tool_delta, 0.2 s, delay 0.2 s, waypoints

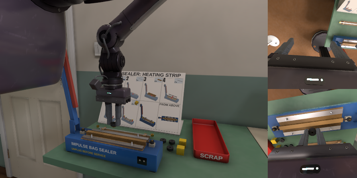R -70 221 559, 0 100 0, -92 0 40, 23. L -388 -5 804, 0 100 0, 94 0 -34, 110. Base. Camera 341, 0 18 98, 100 0 0

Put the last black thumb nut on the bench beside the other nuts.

R476463501500500535497 L500500500500500500500 B500500500
